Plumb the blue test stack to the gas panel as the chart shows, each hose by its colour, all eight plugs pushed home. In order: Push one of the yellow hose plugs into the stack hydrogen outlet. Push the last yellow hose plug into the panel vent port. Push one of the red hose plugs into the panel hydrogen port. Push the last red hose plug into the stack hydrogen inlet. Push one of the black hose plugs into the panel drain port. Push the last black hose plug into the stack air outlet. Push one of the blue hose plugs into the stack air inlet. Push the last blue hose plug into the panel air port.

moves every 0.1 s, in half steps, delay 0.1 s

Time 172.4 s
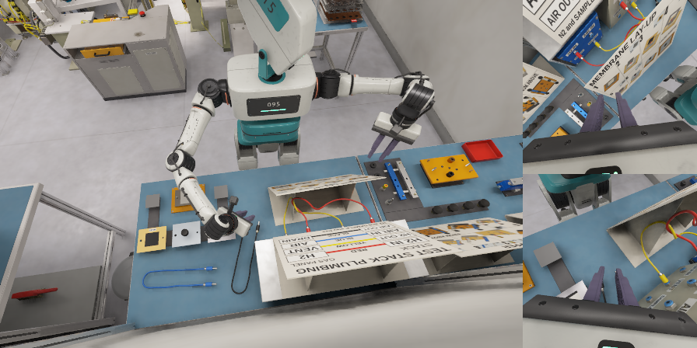C563 R481738326533585542584494445026e420690361 L600691365493599486415502553028e640662426

R515540481474476510500 L453510529502534501500
R515538481475476508500 L453510529502534501500
R515536481477476509500 L455510530502534501500
R513530485481482508500 L455510530502536501500
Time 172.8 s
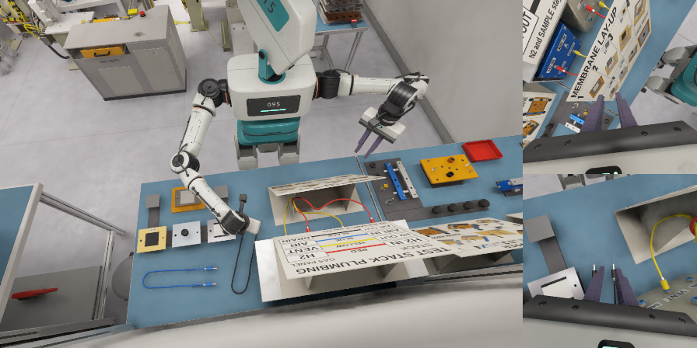C563 R485747323520593530593491463026e424691360 L590693371490599489432501573028e640663426

R512522489485488506500 L457510527502534501500e498492496
R504512495492494504500 L464508522500526500500
R500502497497498500500 L473504517500518500500
L485502509502510501500
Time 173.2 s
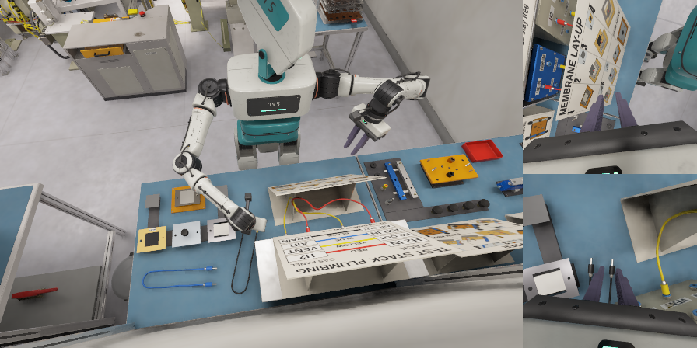C563 R487751321515596523596492472026e426692360 L581695376488599492450501587028e639661425

R500500500
hold
hold
R501510498500500500497
